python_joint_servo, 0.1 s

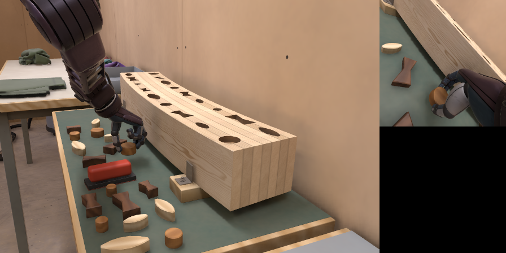R joints 3 60 -60 113 -10 -53 89, 323 -248 805, 0 0 -100, 99 -15 0, 33, tips 12 16 104, 20 62 105, 5 63 105, -8 34 53, -18 33 48. Torso joints 791. Base. Camera -178 -921 1126, 70 64 -31, 68 -73 1
arm.servo_j([0.049, 1.052, -1.048, 1.975, -0.179, -0.932, 1.560])
arm.gripper.move(0.033)
arm.move_thumb(0.012, 0.016, 0.104)
arm.move_index(0.020, 0.062, 0.105)
arm.move_middle(0.005, 0.063, 0.105)
arm.move_ring(-0.008, 0.034, 0.053)
arm.move_little(-0.018, 0.033, 0.048)
torso.move(0.791)
base.move(0.000, 0.000, 0.000)

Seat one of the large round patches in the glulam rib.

arm.servo_j([0.051, 1.079, -1.040, 2.025, -0.156, -0.959, 1.551])
arm.gripper.move(0.018)
arm.move_thumb(0.014, 0.033, 0.100)
arm.move_index(0.019, 0.053, 0.103)
arm.move_middle(0.005, 0.055, 0.103)
arm.move_ring(-0.009, 0.034, 0.051)
arm.move_little(-0.017, 0.033, 0.047)
